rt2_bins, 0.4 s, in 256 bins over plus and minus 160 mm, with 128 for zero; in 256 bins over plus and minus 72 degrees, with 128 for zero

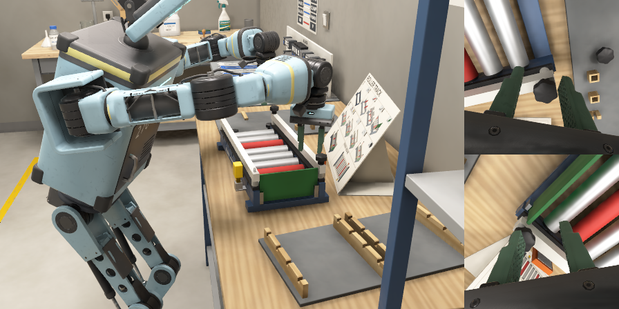R 590 -26 175, -1 0 -100, -99 13 1, 41. L 402 384 175, 0 0 -100, 6 100 0, 41. Base. Camera 651 -1223 682, -21 89 -41, 98 22 -2

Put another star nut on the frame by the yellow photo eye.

0 128 128 128 128 128 128 161 128 128 128 128 128 128 161 66 106 128
